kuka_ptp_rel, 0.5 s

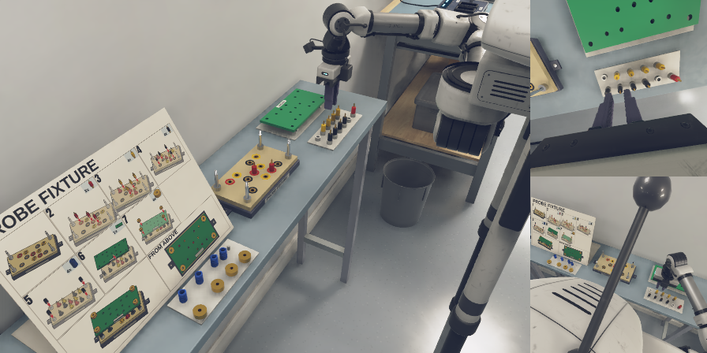R joints 87 98 -77 124 -76 96 -142, 594 -157 107, 1 0 -100, 0 -100 0, 20. Torso joints 631. Base. Camera 176 874 710, 41 -67 -61, -86 -51 -1

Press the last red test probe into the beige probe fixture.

PTP_REL {A1 8.78, A2 -2.86, A3 -1.48, A4 -7.19, A5 -4.04, A6 1.65, A7 -16.43}
